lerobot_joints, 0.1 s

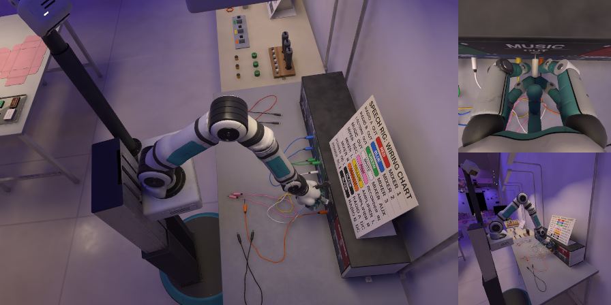R joints 15 44 117 -16 -10 155, 610 -130 983, 48 -7 -87, -79 -47 -40, 20, tips 0 -25 147, 24 -8 147, 5 7 142, 12 -17 93, -7 -2 142. Torso joints 876. Base. Camera 286 -592 2225, 2 54 -84, 96 -23 -13
{"j1.pos": 14.6, "j2.pos": 43.6, "j3.pos": 117.1, "j4.pos": -16.5, "j5.pos": -10.2, "j6.pos": 155.3, "grip.pos": 13, "thumb_x.pos": 0.0, "thumb_y.pos": -24.7, "thumb_z.pos": 146.6, "index_x.pos": 23.5, "index_y.pos": -7.7, "index_z.pos": 147.1, "middle_x.pos": 4.9, "middle_y.pos": 7.1, "middle_z.pos": 141.8, "ring_x.pos": 12.4, "ring_y.pos": -17.2, "ring_z.pos": 92.9, "little_x.pos": -7.0, "little_y.pos": -2.2, "little_z.pos": 142.3, "t1.pos": 876.2, "forward.pos": 0.0, "left.pos": 0.0, "turn_left.pos": 0.0}

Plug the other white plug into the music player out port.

{"j1.pos": 14.6, "j2.pos": 43.9, "j3.pos": 116.3, "j4.pos": -17.1, "j5.pos": -9.7, "j6.pos": 156.1, "grip.pos": 11, "thumb_x.pos": 0.0, "thumb_y.pos": -24.8, "thumb_z.pos": 146.6, "index_x.pos": 23.4, "index_y.pos": -7.6, "index_z.pos": 147.1, "middle_x.pos": 2.4, "middle_y.pos": 3.0, "middle_z.pos": 138.6, "ring_x.pos": 11.9, "ring_y.pos": -16.7, "ring_z.pos": 93.0, "little_x.pos": -2.7, "little_y.pos": -0.8, "little_z.pos": 139.4, "t1.pos": 876.2, "forward.pos": 0.0, "left.pos": 0.0, "turn_left.pos": 0.0}
